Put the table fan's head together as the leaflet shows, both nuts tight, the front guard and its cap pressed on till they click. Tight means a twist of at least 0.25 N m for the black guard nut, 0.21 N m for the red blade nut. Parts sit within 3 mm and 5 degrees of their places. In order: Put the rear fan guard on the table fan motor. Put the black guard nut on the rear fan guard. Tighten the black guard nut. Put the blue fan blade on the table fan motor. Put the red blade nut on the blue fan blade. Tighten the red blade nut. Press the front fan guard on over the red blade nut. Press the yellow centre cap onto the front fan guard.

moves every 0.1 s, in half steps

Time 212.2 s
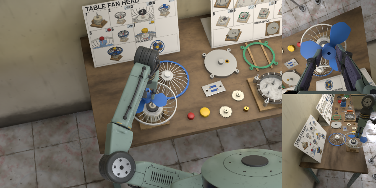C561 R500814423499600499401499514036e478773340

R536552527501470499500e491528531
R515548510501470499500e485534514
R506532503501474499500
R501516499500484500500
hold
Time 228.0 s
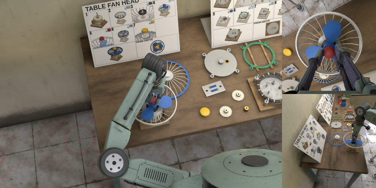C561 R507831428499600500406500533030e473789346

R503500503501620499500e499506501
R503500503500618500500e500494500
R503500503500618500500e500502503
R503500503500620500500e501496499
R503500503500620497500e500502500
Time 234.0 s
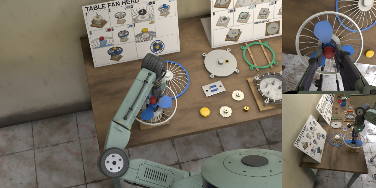C561 R507831428500600500593500536030e473788346

R503500500500530500500
hold
hold
R503500500499498499515
R503500500499490499512
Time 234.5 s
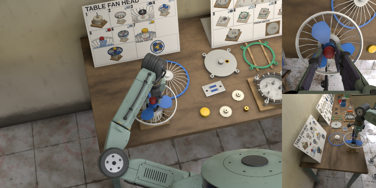C561 R507831428500600500597500524030e473789347

R503500500500452500500e504478493
R501500499500410500500e510462488
R500500500500388500500e512458486
R500500500500382500500e513458488
R499498501500380500500e506480495
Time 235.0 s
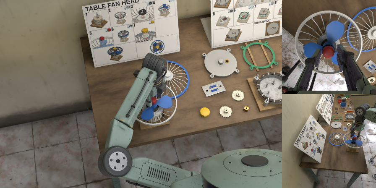C561 R507831428500600500544500590042e476781344

R499498499500382500500e502494496
R500500500500384500500e500496497
R500500500500384500500e500496497
R500500500500382500500e500500500
R500500500500384500500e500502500
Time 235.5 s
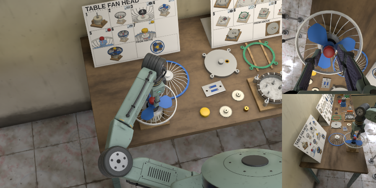C561 R507831428500600500452500588042e476780344

R500500500500384500500e500500500
R500500500500382500500e500500500
R500500500500382500500e500500500
R500500500500384500500e500502500
R500500500500384500500e500502500
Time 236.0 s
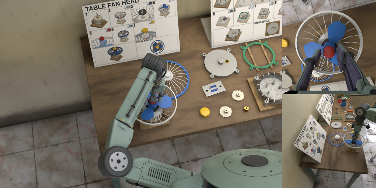C561 R507831428500600500400500491042e476780344

R500500500500382500500e500502500
R500500500500382500500e500500500
R500500500500382500500e500500500
R500500500500384500500e500500500
R500500500500392500479e499504501
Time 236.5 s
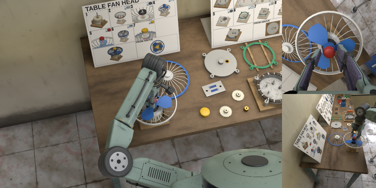C561 R507831428500600500460500408042e476780344

R500500500500430500500e499502501
R500500500500478500500
R501500499500540500500
R501500501500590500500e488534508
R501500501500616500500e488540511
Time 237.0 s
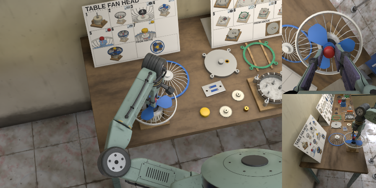C561 R507831428500600500443500418030e475784345

R501500501500618500500e488540511
R501500501500620500500e493524507
R501500501500618500500e499504501
R501500501500618500500e499506501
R501500501500618500500e501496499
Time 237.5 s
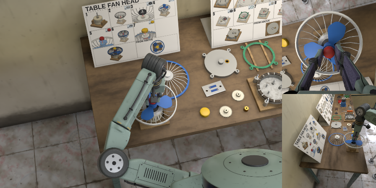C561 R507831428500600500401500512030e473789346

R501500501500622500500e500504503
R501500501500618500500e501494499
R501500501500620500500e500500500
R503500503500622500500e500506503
R503500503500620500500e501500501
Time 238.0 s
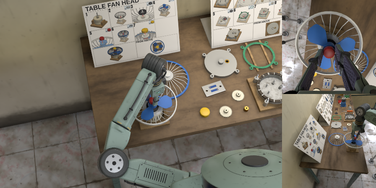C561 R507831428499600500463500593030e473789346

R503500503499618499500e499504501
R503500500499620499500e501494499
R503500500499618499500e499502501
R504500502500620500500e501494499
R504500502500620500500e500500500
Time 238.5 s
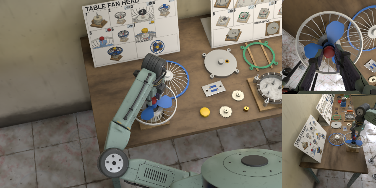C561 R507831428499600500564500576030e473789346

R503502500499618499500e501500501
R503502500499610499500e500496500
R503502500500572500500e500494500
hold
hold
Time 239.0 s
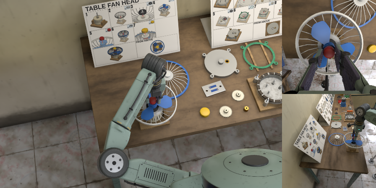C561 R507832428500600500597500523030e473788346

hold
R503500500499498499514
R503500500499488499512
R503500500500450500500e504482496
R500500500500408500500e509468489
R500500500500388500500e513460488
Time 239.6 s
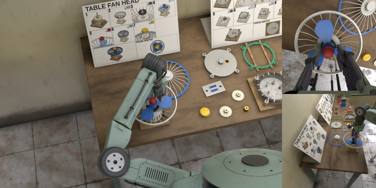C561 R507832428500600500584500555042e474785345

R500500500500384500500e513458488
R500500500500384500500e506482495
R500500500500384500500e503492497
R500500500500382500500e497506500
R500498500500382500500e500498497
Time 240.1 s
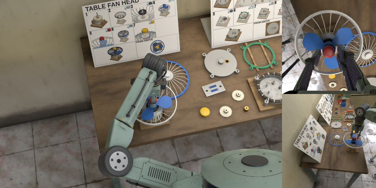C561 R507832428500600500503500600042e476780344

R500500500500382500500e499504501
R500500500500382500500e501498499
R500500500500384500500e499504501
R500500500500384500500e501498499
R500500500500382500500e499504501
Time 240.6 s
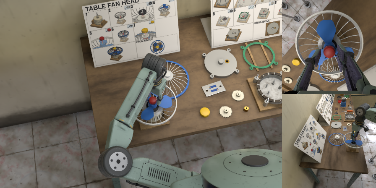C561 R507832428500600500409500542042e476780344

R500500500500382500500e500498500
R500500500500384500500e499504501
R500500500500382500500e501498499
R500500500500382500500e499504501
R500500500500382500500e500496500
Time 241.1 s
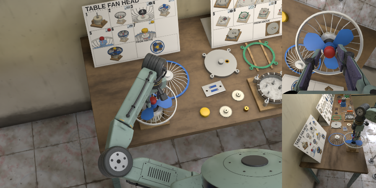C561 R507831428500600500420500441042e476780344

R500500500500384500500e499504501
R500500500500392500479e500502500
R500500500500428500500
R500500500500478500500
R500500500500540500500
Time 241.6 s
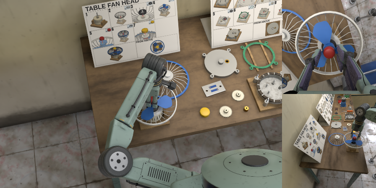C561 R507831428500600500480500402042e476780344

R500502500500590500500e488534508
R500502500500612500500e488538511
R500502500500618500500e490538512
R501502501500618500500e491534511
R501502501500620500500e498508504
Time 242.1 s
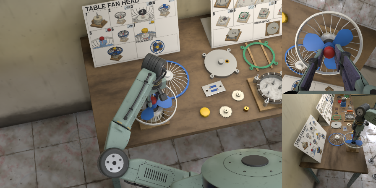C561 R507832428500600500408500460030e473789346

R500502503500616500500e500504503
R500500503500620500500e501494499
R503500503500616500500e500500500
R503502503501620499500e501496499
R503502503501620499500e500500500
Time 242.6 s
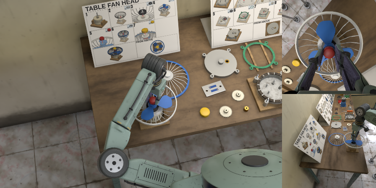C561 R507832428500600500421500562030e473789346

R503502503500616500500e498512504
R503502503500620500500e500502500
R503502503501618499500e499502501
R503502503500620497500e500494497
R504502502499618499500e500500500
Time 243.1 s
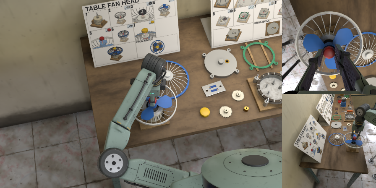C561 R507832428500600500516500599030e473789346

R504502502500620500500e501500501
R504502502500620500500e500498500
R504502502499618499500e500504503
R504502502499608499500e501494499
R504502499499572499500e503490497
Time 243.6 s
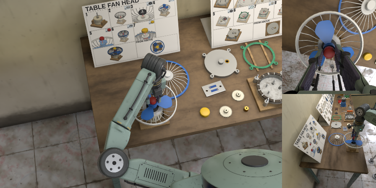C561 R507832428500600500594500535030e474789346

hold
hold
R504502499500500500500
hold
R503502500500500500514
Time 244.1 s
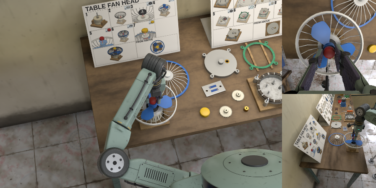C561 R507832428499600500597501523030e474788346

R503502500499498499512
R503500500499488499500
R500500500500448500500e503482494
R500500500500408500500e509466489
R500500500500388500500e512460486
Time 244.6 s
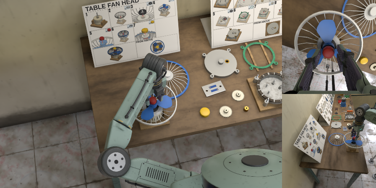C561 R507832428500600500577500564042e475784345

R500500500500384500500e513462488
R500498500500384500500e503486494
R500498500500384500500e502494496
R500500500500384500500e497506500
R500500500500384500500e500498497
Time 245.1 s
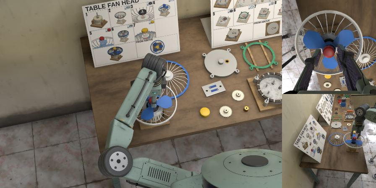C561 R507832428500600500482500598042e476780344

R500500500500386500500e497504500
R500500500500382500500e501496499
R500500500500382500500e499506501
R500500500500384500500e501498499
R500500500500384500500e499506501
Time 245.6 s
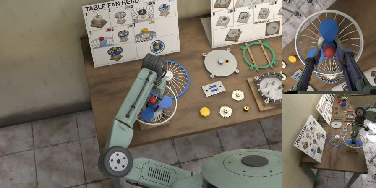C561 R507832428500600500405500532042e476780344

R500500500500384500500e500496500
R501500501500382500500e497506503
R500500500500384500500e501496499
R500500500500384500500e499506501
R500498500500384500500e501496499
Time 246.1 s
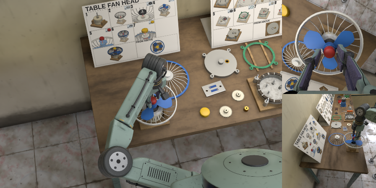C561 R507832428500600500419500441042e476780344

R500500500500384500500e499506501
R500500500500390500479e501498499
R500500500500430500500
R500500500500476500500
R500500500500540500500
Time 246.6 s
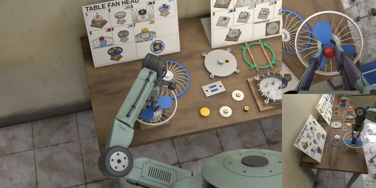C561 R507832428500600500480500402031e476779344

R500502500500590500500e488534508
R500502500500616500500e487540509
R500502500500620500500e488540511
R500502503500618500500e490540512
R500502503500618500500e496512504
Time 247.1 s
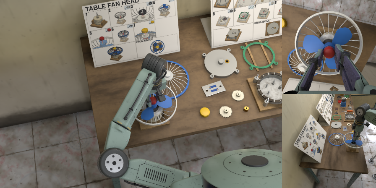C561 R507832428500600500405500470030e473789346

R500502503500620500500e499504501
R500502503500618500500e501498499
R500502503500618500500e500500500
R501502501501620499500e499504501
R503502503501620499500e500498497
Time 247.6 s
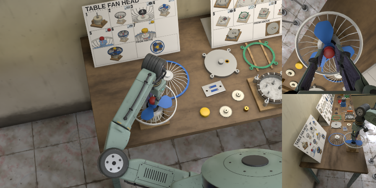C561 R507832428500600500428500569030e473789346

R503502503500618500500e500508503
R503502503500618500500e501502501
R503502503499622499500e499502501
R503502503500620497500e500500500
R504502502500618497500e499500499
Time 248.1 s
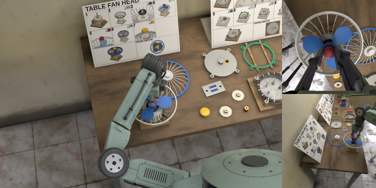C561 R507832428500600500515500599030e473789346

R504502502500620500500e499506501
R504502502500620500500e500496500
R503500500500622500500e499506501
R503500500500614497500e499508501
R501500501500574497500e500504500
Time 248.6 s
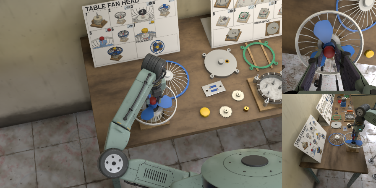C561 R507832428500600500595500530031e473790346

R503500503500532500500
hold
hold
R503500500500500500514
R503500500500498500512
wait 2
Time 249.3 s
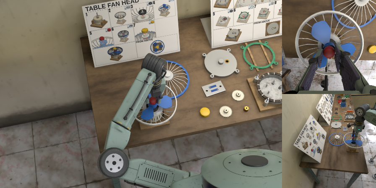C561 R507832428499600500597501525030e473789347

hold
hold
R500490500500502500500
R500480503
R507472516500502500500
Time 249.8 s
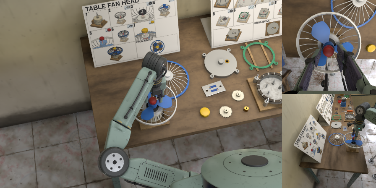C561 R507829429500600500597500524042e474789347

R513474532
R521480557e519482556
R529488577e527482576
R535500590e533490587
R538514593e535502587
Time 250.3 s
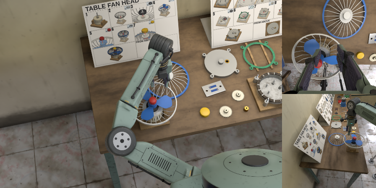C561 R514826446500600499597500524042e479785363

R537528592e537510583
R535536590e538516579
R533544587e540522575
R529550580503500500500e537526566
R523556566e529528552
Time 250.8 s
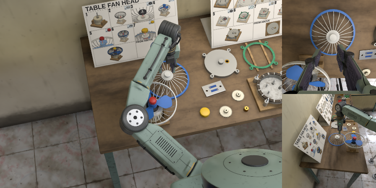C561 R522836469500600499597500524042e490789385

R517558547e520528536
R510550526
R502534511
R500516503
hold
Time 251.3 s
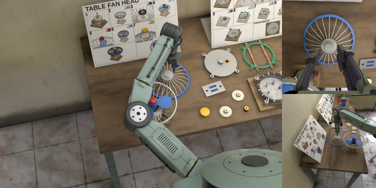C561 R524846474500600500597500523042e492795390

hold
R500510500
R500524500
R500540500
R500548500
R500538500e497514500
